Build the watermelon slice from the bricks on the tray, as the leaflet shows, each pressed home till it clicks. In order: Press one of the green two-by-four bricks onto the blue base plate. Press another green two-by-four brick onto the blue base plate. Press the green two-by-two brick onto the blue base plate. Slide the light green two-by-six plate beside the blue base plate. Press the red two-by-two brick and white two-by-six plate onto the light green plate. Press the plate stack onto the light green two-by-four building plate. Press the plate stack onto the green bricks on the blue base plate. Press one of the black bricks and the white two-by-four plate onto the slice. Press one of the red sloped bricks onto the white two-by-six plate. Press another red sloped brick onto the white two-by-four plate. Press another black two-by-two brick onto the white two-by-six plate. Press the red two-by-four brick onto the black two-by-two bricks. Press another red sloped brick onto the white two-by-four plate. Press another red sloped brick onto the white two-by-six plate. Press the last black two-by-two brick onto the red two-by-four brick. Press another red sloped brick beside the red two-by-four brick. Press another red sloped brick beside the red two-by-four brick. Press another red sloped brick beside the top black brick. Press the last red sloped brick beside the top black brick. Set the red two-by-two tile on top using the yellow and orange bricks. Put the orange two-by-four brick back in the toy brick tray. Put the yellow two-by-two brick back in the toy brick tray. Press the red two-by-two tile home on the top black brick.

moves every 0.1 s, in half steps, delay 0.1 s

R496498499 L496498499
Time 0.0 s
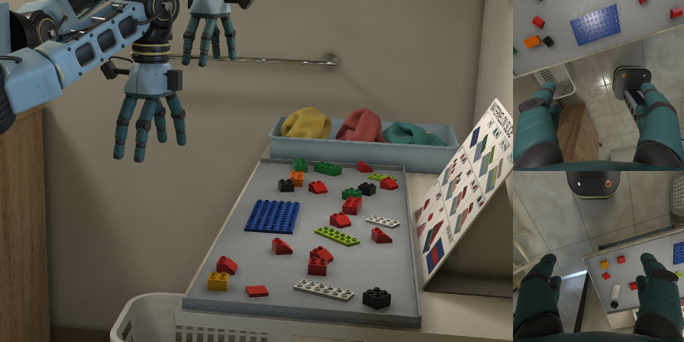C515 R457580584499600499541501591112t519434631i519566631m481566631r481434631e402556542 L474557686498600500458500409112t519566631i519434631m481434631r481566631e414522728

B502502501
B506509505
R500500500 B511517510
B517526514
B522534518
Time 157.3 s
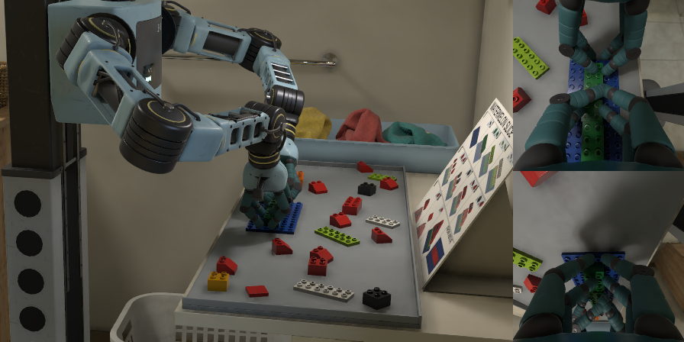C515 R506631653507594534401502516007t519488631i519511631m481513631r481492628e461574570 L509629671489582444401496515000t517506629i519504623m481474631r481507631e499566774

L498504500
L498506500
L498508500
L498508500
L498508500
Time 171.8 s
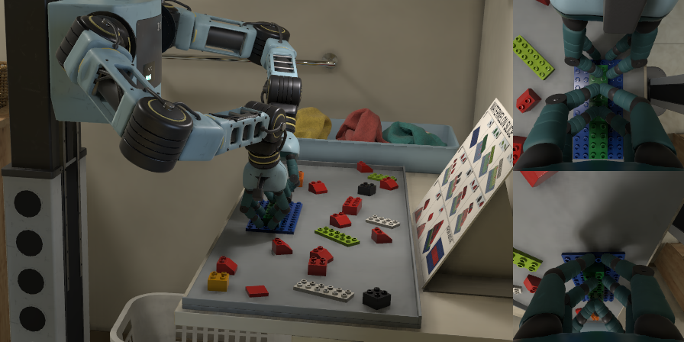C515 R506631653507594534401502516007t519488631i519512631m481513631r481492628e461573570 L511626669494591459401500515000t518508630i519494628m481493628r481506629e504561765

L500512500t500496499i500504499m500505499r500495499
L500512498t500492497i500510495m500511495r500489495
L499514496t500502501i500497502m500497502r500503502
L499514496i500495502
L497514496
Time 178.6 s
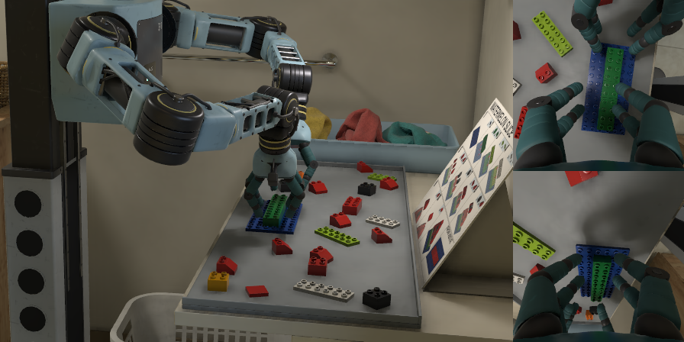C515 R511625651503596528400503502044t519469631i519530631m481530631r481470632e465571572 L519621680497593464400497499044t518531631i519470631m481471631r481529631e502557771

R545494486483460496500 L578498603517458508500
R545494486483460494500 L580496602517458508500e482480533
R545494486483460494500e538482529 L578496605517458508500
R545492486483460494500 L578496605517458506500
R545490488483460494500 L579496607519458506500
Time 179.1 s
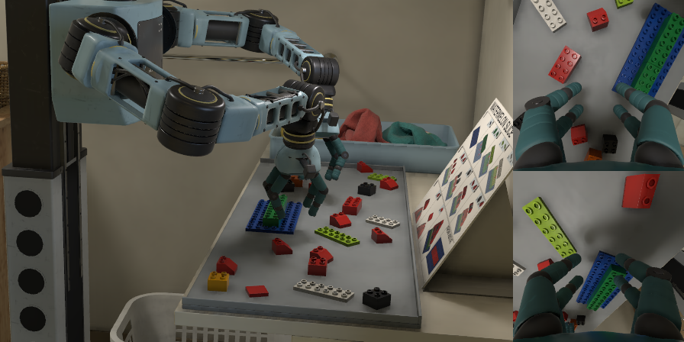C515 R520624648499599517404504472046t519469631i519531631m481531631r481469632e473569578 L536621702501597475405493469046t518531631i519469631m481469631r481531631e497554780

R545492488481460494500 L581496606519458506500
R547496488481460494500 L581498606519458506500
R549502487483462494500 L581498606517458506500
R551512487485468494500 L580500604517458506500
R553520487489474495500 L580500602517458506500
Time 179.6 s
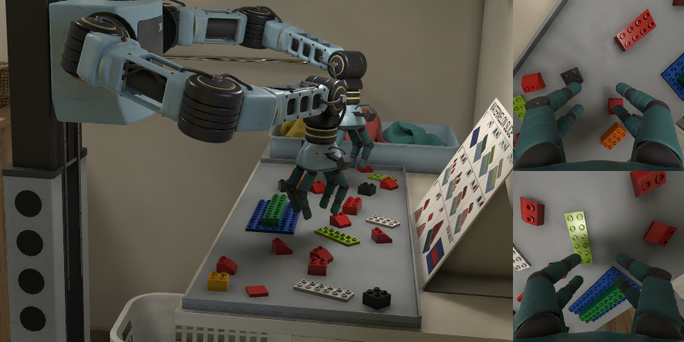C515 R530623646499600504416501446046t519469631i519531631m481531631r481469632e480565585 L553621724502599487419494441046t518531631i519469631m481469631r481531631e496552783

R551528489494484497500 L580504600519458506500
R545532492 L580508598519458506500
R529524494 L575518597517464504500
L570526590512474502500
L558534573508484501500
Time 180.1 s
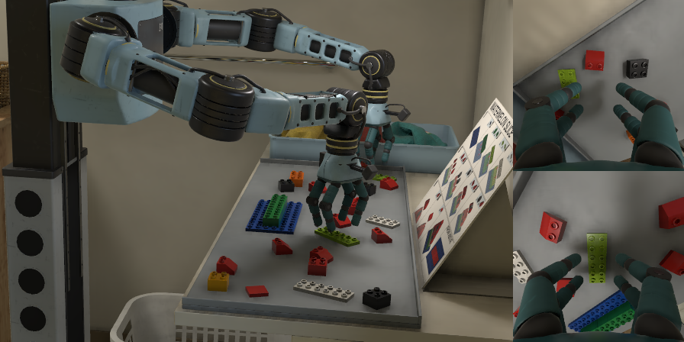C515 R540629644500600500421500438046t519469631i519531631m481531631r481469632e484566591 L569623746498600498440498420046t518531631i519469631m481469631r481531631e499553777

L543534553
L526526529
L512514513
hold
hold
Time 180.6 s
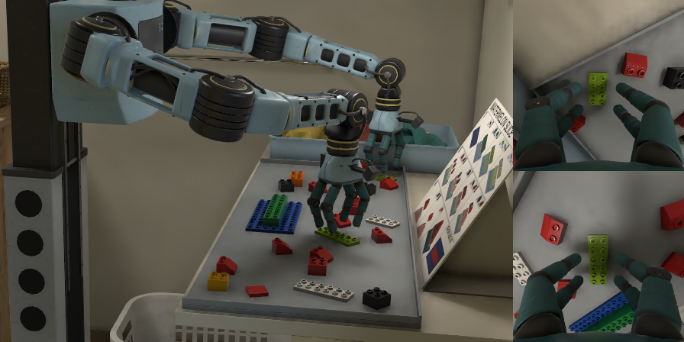C515 R540629644501600500421501438046t519469631i519531631m481531631r481469632e484566591 L577628755498600500444499417046t518531631i519469631m481469631r481531631e503557769

hold
hold
hold
L496496497
hold
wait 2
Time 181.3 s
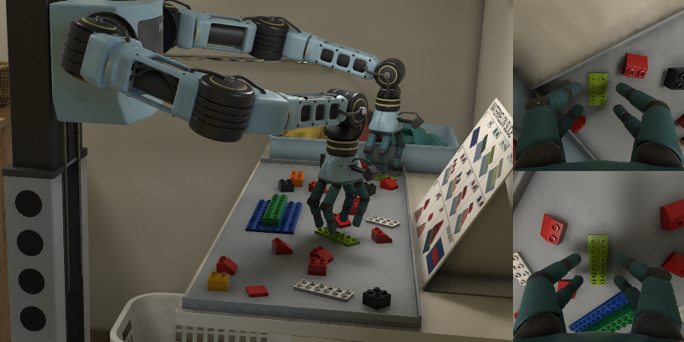C515 R540629644501600500421501438046t519469631i519531631m481531631r481469632e484566591 L577628755498600501444500417046t518531631i519469631m481469631r481531631e503557769

R498508500
R500516500
R500524500
R500524498
R498522498
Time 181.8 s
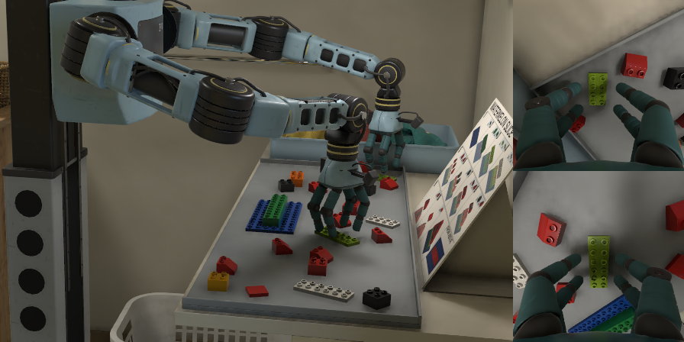C515 R540632644500600500421500438046t519469631i519531631m481531631r481469632e484567592 L577628755498600501444500417046t518531631i519469631m481469631r481531631e503557769

R498518498
R498514498
R498510498
R498506498
hold
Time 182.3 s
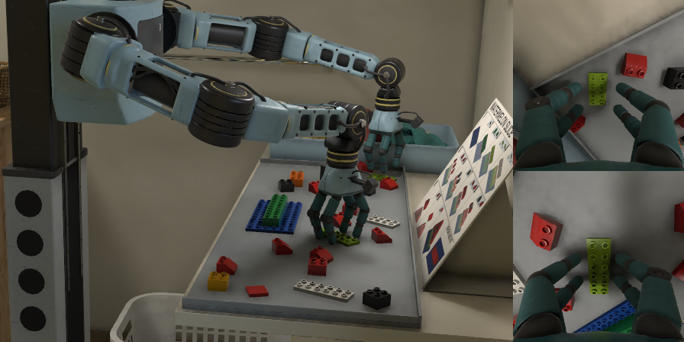C515 R540635644501600500421501438046t519469631i519531631m481531631r481469631e484569593 L576628755498600501444500417046t518531631i519469631m481469631r481531631e503557769

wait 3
R498504498t500505500i500495500m500495500r500505500
hold
Rm500495500r500505500
Rt500505500i500495500m500495500r500505500
Rt500505500i500495500m500495500r500505500
Rt500505500m500495500r500505500
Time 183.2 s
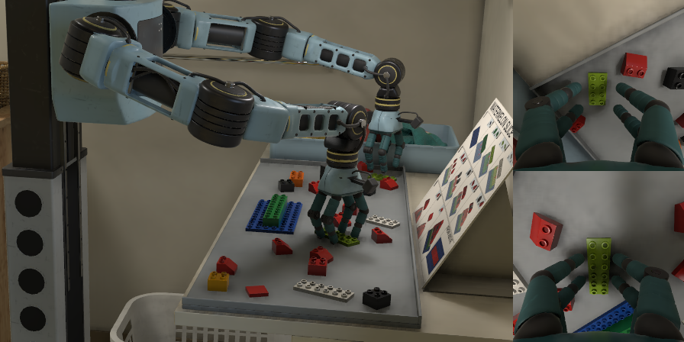C515 R540635644501600500421501438037t519474631i519527631m481527631r481473631e484569593 L576628755498600501444500417046t518531631i519469631m481469631r481531631e503557769

Rt500505500i500495500m500495500r500505500
Rt500505500i500496500m500495500r500505500
Rt500505500i500496500m500495500r500505500
Rt500505500i500496500m500495500r500505500
Rt500505500i500496500m500495500r500505500
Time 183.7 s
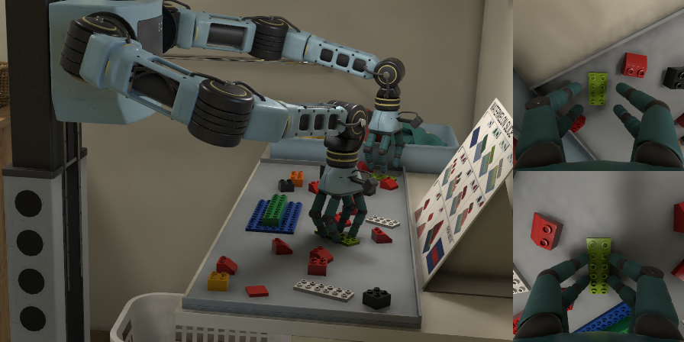C515 R540634644501600500421501438023t519481631i519521631m481520631r481480631e484569593 L576628755498600501444500417046t518531631i519469631m481469631r481531631e503557769

Rt500505500i500496500m500495500r500505500
Rt500505500i500496500m500496500r500505500
Rt500505500i500496500m500496500r500505500
Rt500504500i500496500m500496500r500505500
Rt500499500i500501500m500501500r500505500
Rt500501500i500500501m500499500r500501500
R497510496t500504499i500494499m500494498r500505498
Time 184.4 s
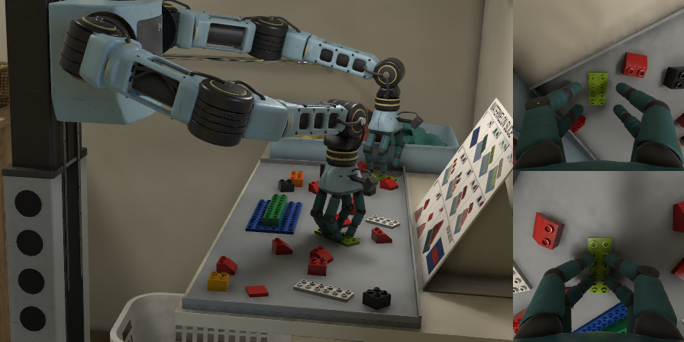C515 R541634644501600500421501438015t518486631i519517631m481516631r481487631e484569593 L576628755498600501444500417046t518531631i519469631m481469631r481531631e503557769

R497508496t500508498i500489497m500488496r500510496
R497506496t500510496i500486495m500485494r500513494
R497506496
R498504498r500509496
R498498500500500500500
R496494499m500495499r500505499
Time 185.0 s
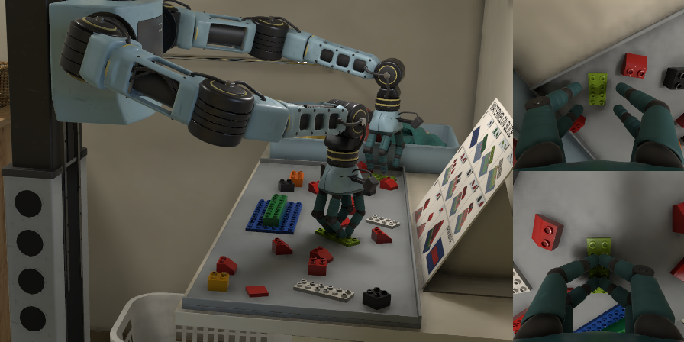C515 R541634644501600500421501438000t518495628i519507627m481506627r481496627e484569593 L577628754498600501444500417046t518531631i519469631m481469631r481531631e503557769

R496492499
R498490498t500498503i500504504m500504504r500496504
R499490496i500504504m500503504r500497504
R500490498t500500502i500502503m500502503r500499503
R498490498t500503501i500498501m500499501r500502501
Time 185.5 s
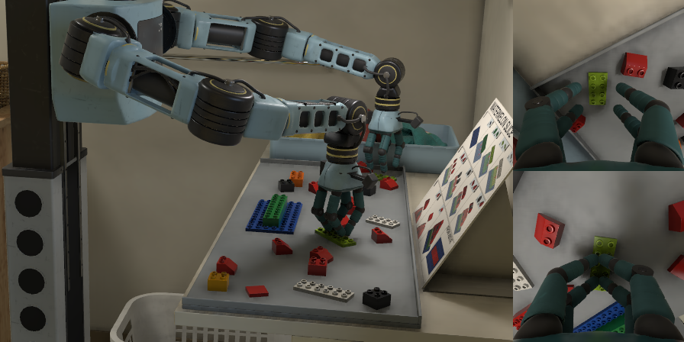C515 R540632644501600500421501439000t518493630i519509630m481509630r481493630e484568592 L576628755498600501444500417046t518531631i519469631m481469631r481531631e503557769

Ri500497501m500497501r500503501
Ri500496500m500496500r500503500
Rt500501500i500497500m500497500r500501500
Rt500505498i500494497m500494497r500506497
Rt500508496i500489495m500490495r500512494
Rt500510495i500486493m500487493r500515493
hold
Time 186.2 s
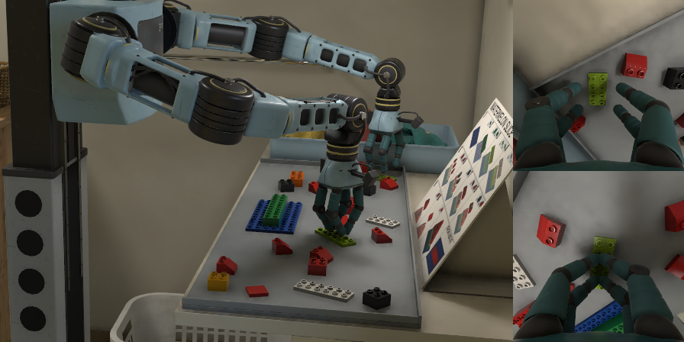C515 R540631644501600500421501439000t518496631i519507631m481507631r481495631e484568592 L577628755498600501444500417046t518531631i519469631m481469631r481531631e503557769

hold
R498490500
R498482500
R498474500
R498474500
R498480500
hold
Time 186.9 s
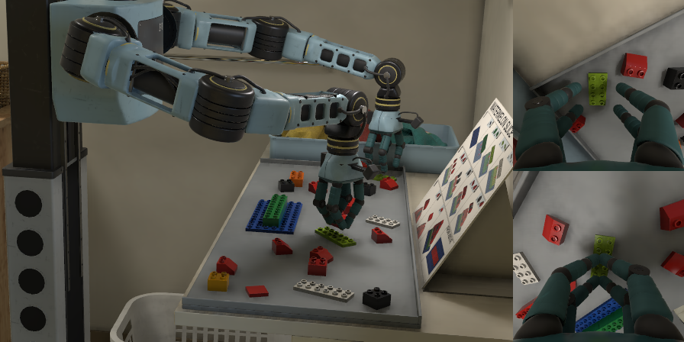C515 R541628644501600500421501439000t518496631i519507631m481507631r481496631e484566591 L577628755498600501444500417046t518531631i519469631m481469631r481531631e503557769

hold
R498498498
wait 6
Rt500505498i500490496m500491496r500510496
Rt500489504i500507503m500507503r500492503
Rt500471506i500525505m500526505r500471505
Rt500445502i500550503m500550503r500449503
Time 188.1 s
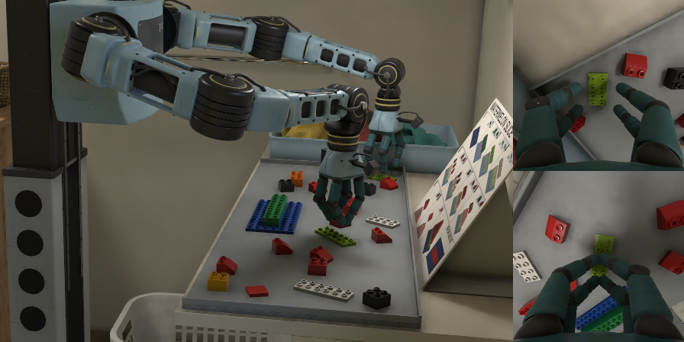C515 R541627644501600500421501439000t518495631i519508631m481507631r481495632e484566591 L577628755498600501444500417046t518531631i519469631m481469631r481531631e503557769

Rt500453499i500552499m500545501r500447499
Rt501467496m500535497r500461496
Rt501484495i500521494m500522494r500478494
Rm500513496
Rt500496498
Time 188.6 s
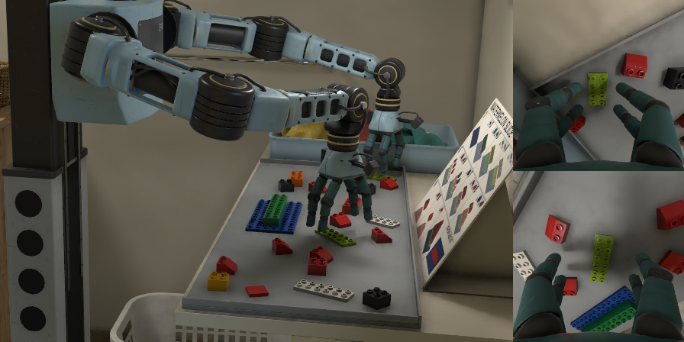C515 R541627644501600500421501439107t519438633i519561633m481558634r481439633e484566591 L577628755498600501444500417046t518531631i519469631m481469631r481531631e503557769

Rt500510499i500490499m500491499r500510499
Rt500512500i500488500r500512500
Rt500511500i500488500m500489500r500512500
Rt500511500i500489500m500490500r500511500
Rt500511498i500489498m500489499r500511499
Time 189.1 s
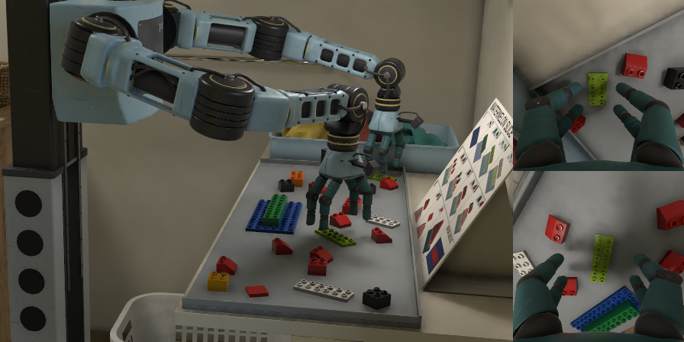C515 R541627644501600500421501439092t519446631i519554631m481554631r481445631e484566591 L577628755498600501444500417046t518531631i519469631m481469631r481531631e503557769

Rt500511495i500488494m500489496r500511495
Rt500513487i500487488m500489490r500511489
Rt500516483i500483483m500483482r500517482
Rt500513485i500486485m500485484r500514484
Rt500505494i500495495m500493493r500507494
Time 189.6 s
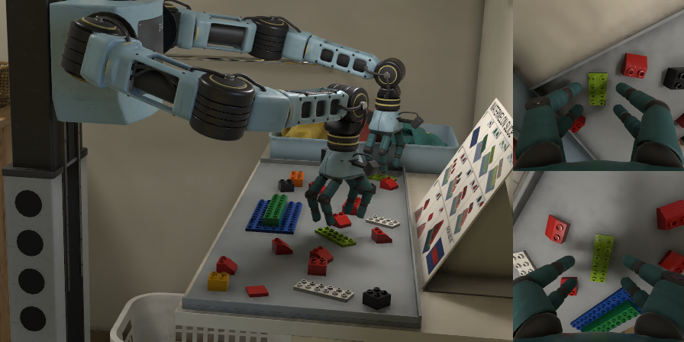C515 R541627644501600500421501439055t519465620i519536622m481538624r481462623e484566591 L577628755498600501444500417046t518531631i519469631m481469631r481531631e503557769

Rt500501499i500497498m500497498r500503498
Rt500501498i500498497m500498496r500503497
Rt500502498i500497498m500498498r500503498
Rt500504498i500495498m500495498r500505498
Rt500501499i500500498m500499498r500501498
Rt500502500i500498499m500498499r500502499
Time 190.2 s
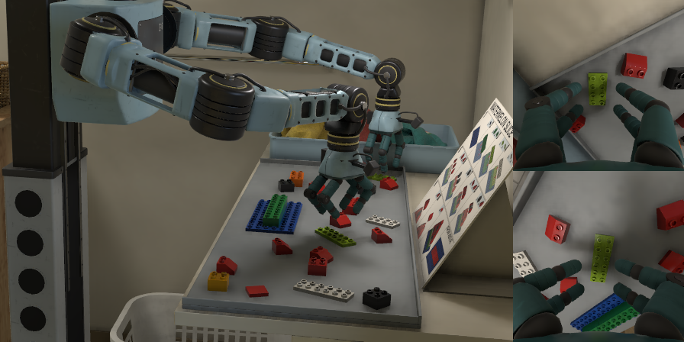C515 R541627644501600500421501439036t519474612i519526613m481526613r481474613e484566591 L577628755498600501444500417046t518531631i519469631m481469631r481531631e503557769

Rt500499499i500501498m500501498r500499498
Rt500501499i500499499m500499499r500501499
Rt500499500i500501499m500501499r500499499
Ri500501500
hold
Rr500499500
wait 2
R496508499500504500500
R496516497500508500500
R494530497500516500500
R494538497500520500500
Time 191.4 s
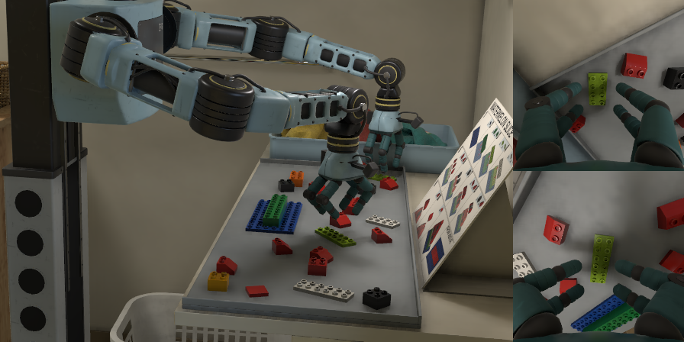C515 R540628644501600500420501440037t519473611i519527611m481527611r481473611e484566591 L577628755498600501444500417046t518531631i519469631m481469631r481531631e503557769

R494538497500518500500
R494532497500516500500
R496526497
R496522497
R498520498
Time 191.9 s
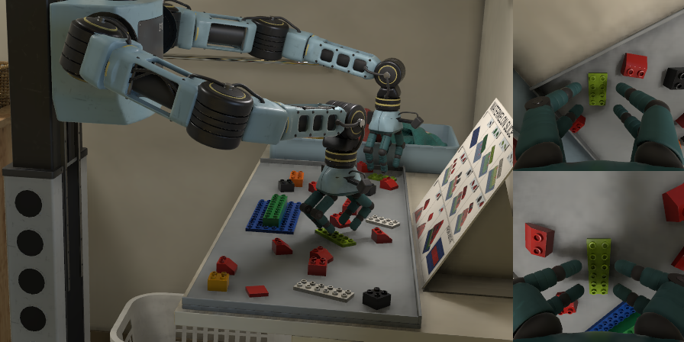C515 R540635644500600500413500450037t519473611i519527611m481527611r481473611e483570592 L577628755498600501444500417046t518531631i519469631m481469631r481531631e503557769

R498518498
R498514500e503500504
R498510498
R498506498
hold
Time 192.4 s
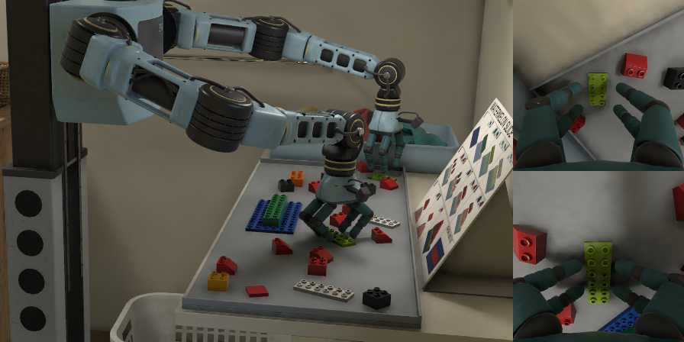C515 R540639643500600500413500450037t519473611i519527611m481527611r481473611e483571592 L577628755498600501444500417046t518531631i519469631m481469631r481531631e503557769

hold
hold
hold
R498500500
R498502500
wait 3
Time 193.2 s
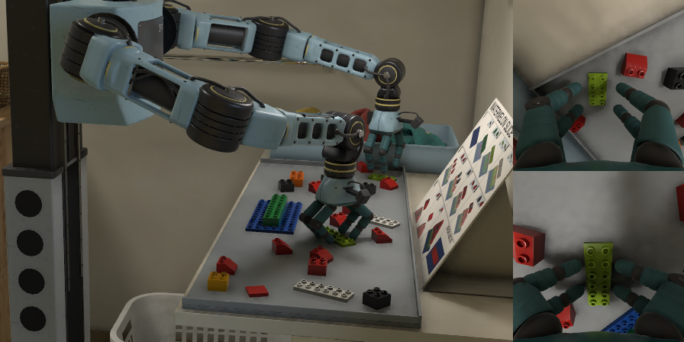C515 R540640644500600500413500450035t519474610i519526611m481526610r481474610e483571593 L577628755498600501444500417046t518531631i519469631m481469631r481531631e503557769

Rt500503498i500497498m500497498r500503498
hold
Rm500497498r500503498
Rt500503499i500497499m500496499r500504499
Rt500505500i500496500m500495500r500505500
Rt500505500i500495500m500495500r500505500
Rt500505500i500495500m500495500r500505500
Rt500505500i500495500m500495500r500505500
Rt500505500i500495500m500495500r500505500
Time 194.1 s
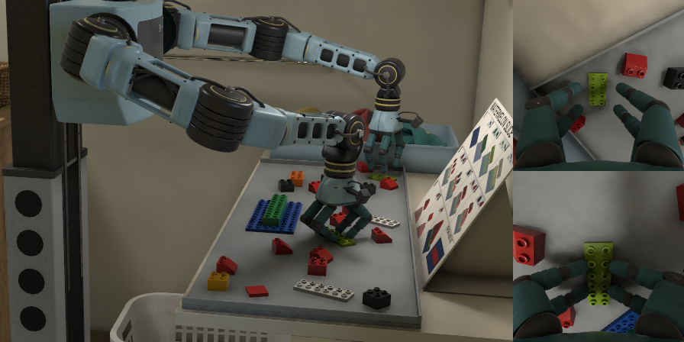C515 R540639644500600500413500450022t519481609i519520609m481519609r481481609e483571593 L576628755498600501444500417046t518531631i519469631m481469631r481531631e503557769

Rt500505500i500495500m500495500r500505500
Rt500501499i500498499m500498499r500502499
Rt500503498i500495497m500495497r500505497
Rt500503498i500494497m500494497r500507497
Ri500494497m500494497r500507497
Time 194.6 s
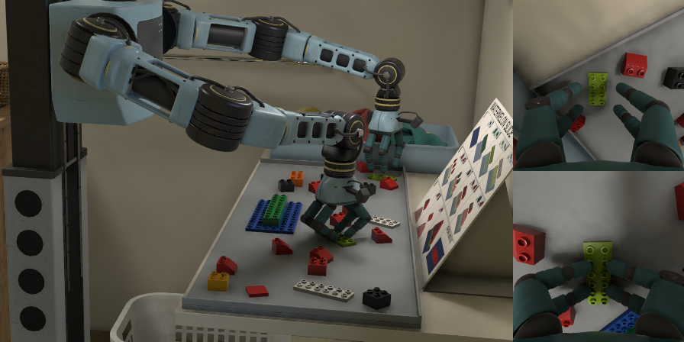C515 R539639644500600500413500451016t519485609i519517609m481517609r481483609e483571593 L576628755498600501444500417046t518531631i519469631m481469631r481531631e503557769

R498502498
R498496498m500497499
R498486498i500498500
R498478498t500501500m500498500r500501500
R498476498r500501500
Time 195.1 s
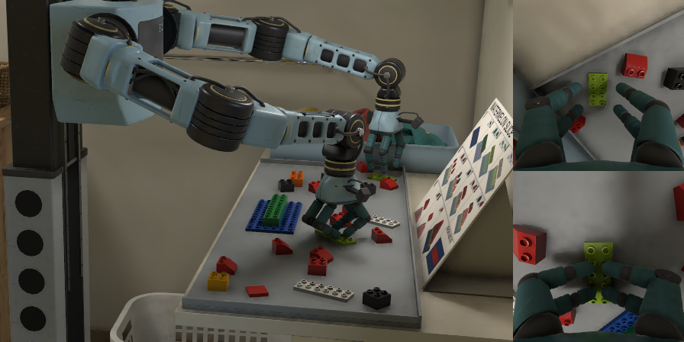C515 R540638644500600500413500450007t519488607i519511607m481511607r481489607e483570592 L577628755498600501444500417046t518531631i519469631m481469631r481531631e503557769

Rt500503502i500497502m500497502r500503502
Rt500503502i500497502
R498496500t500503502i500497502m500497502r500503502
Rt500505500i500496501m500496501r500504501
Rt500503500i500497500m500498501r500502501
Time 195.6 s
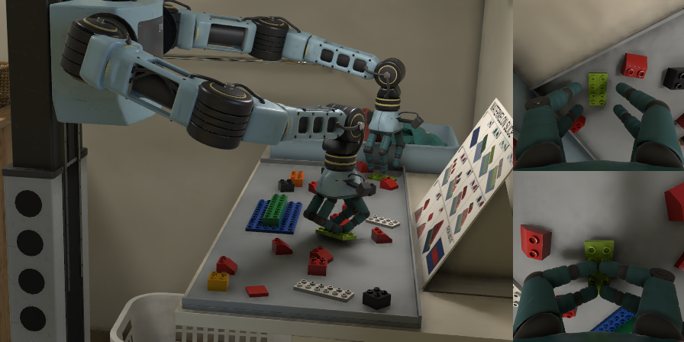C515 R540636643500600500413500451001t519491609i519508609m481508609r481492609e483569592 L577628755498600501444500417046t518531631i519469631m481469631r481531631e503557769

Rt500502498i500497498m500498498r500502498
Rt500503498i500495497m500496497r500504497
hold
hold
Rr500503499
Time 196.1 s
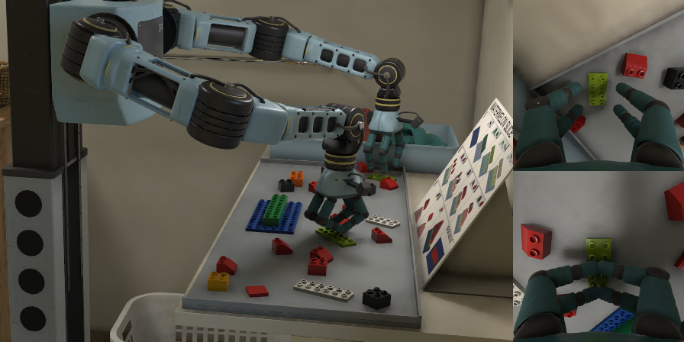C515 R540636644500600500413500450000t519495608i519505608m481505608r481495608e483569592 L577628755498600501444500417046t518531631i519469631m481469631r481531631e503557769

Rm500497499
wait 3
Rr500503498
R498492498t500504497i500493495m500493495r500507495
R498478498t500508493i500487489m500487489r500513489
R498462498t500512489i500483483m500483482r500517482
R498452500t500511490m500483483r500517483
R498454500
R498468500i500484484
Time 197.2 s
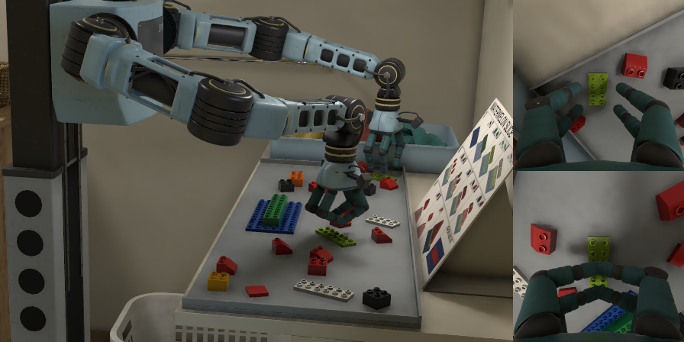C515 R540631643501600500413500450000t519496607i519503607m481504608r481496608e483567591 L577628755498600501444500417046t518531631i519469631m481469631r481531631e503557769

hold
R498494498
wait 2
Rt500510491i500484486
Rt500504502i500490496m500489495r500511495
Rt500488518i500507517m500506516r500494516
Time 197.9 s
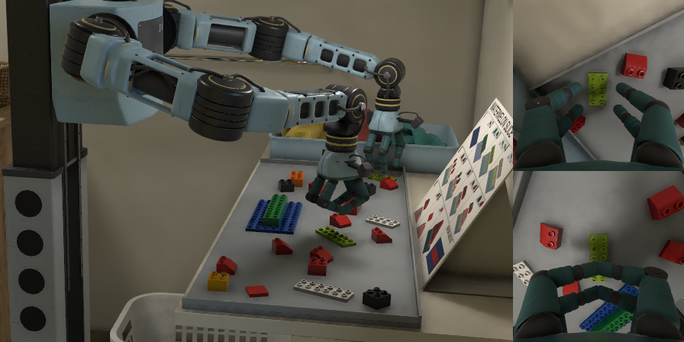C515 R540627644500600500413500450000t519496607i519503607m481504608r481496608e484566591 L577628755498600501444500417046t518531631i519469631m481469631r481531631e503557769

Rt500462526i500540526m500539526r500461526
Rt500448521i500557521m500557521r500442521
Rt500449508i500552511m500552511r500448511
Rt500469499i500533500
Rt500486497i500518497m500518497r500483497
